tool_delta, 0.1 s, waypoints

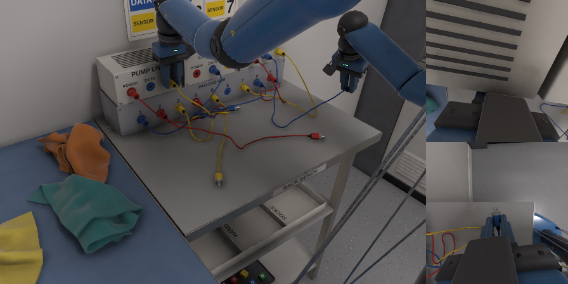R 431 508 999, 26 93 27, 71 0 -71, 18. L -112 481 958, -3 100 4, 82 0 57, 29. Base. Camera 629, 1 59 81, 100 -2 0

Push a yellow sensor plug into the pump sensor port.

R500500500500500501482 L500500500500500500500 B500500500
